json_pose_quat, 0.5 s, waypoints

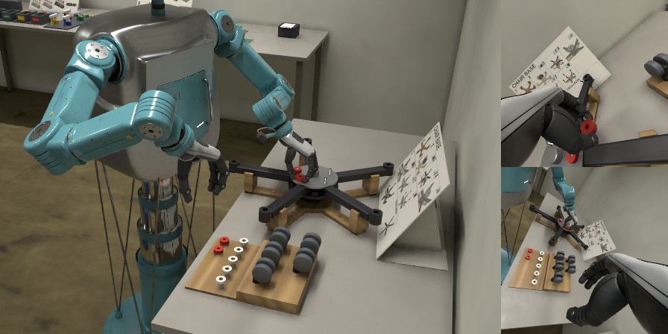R 473 -345 370, 0 0 -100, 26 97 0, 46, tips 15 16 125, 23 77 125, 6 77 126. L 399 189 154, 1 -1 -100, -91 -41 -1, 20, tips 15 -29 124, 24 -64 126, 6 -63 125. Base. Camera 1126 -1109 941, -51 73 -46, 81 58 2
{"right": {"position": [0.473, -0.345, 0.370], "rotation": [0.001, -0.132, -0.991, 0.000], "gripper": 0.046, "thumb": [0.015, 0.016, 0.125], "index": [0.023, 0.077, 0.125], "middle": [0.006, 0.077, 0.126]}, "left": {"position": [0.399, 0.189, 0.154], "rotation": [0.002, 0.840, -0.543, 0.009], "gripper": 0.020, "thumb": [0.015, -0.029, 0.124], "index": [0.024, -0.064, 0.126], "middle": [0.006, -0.063, 0.125]}, "base": [0.000, 0.000, 0.000]}

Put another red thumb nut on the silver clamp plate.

{"right": {"rotation": [-0.001, -0.132, -0.991, 0.001], "gripper": 0.047}, "left": {"position": [0.423, 0.295, 0.146], "rotation": [-0.001, 0.897, -0.441, 0.008], "gripper": 0.006, "thumb": [0.015, -0.036, 0.123], "index": [0.024, -0.059, 0.124], "middle": [0.006, -0.061, 0.124]}}
